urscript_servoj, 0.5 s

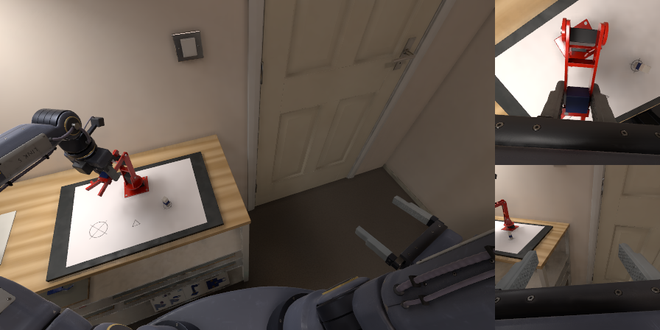R joints 77 -3 -22 140 57 93 13, 231 -336 274, 90 39 -19, 41 -91 9, 110. L joints 42 45 53 81 125 -71 -8, 549 326 158, 10 -6 -99, -44 -90 1, 32. Torso joints 530. Base. Camera 47 -13 738, 62 -11 -77, -17 -98 0
servoj([1.3455, -0.0461, -0.3772, 2.4361, 1.0023, 1.6254, 0.2346]) # right
rq_move(0) # right
servoj([0.7396, 0.7917, 0.9168, 1.4074, 2.1791, -1.2392, -0.1366]) # left
rq_move(181) # left
set_torso([0.530])
set_base([0.000, 0.000, 0.0000])

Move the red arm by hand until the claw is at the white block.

servoj([1.3459, -0.0462, -0.3777, 2.4358, 1.0016, 1.6263, 0.2344]) # right
servoj([0.6791, 0.7297, 0.8397, 1.5063, 2.1750, -1.1538, 0.3136]) # left
rq_move(195) # left
set_base([0.000, 0.000, 0.0001])
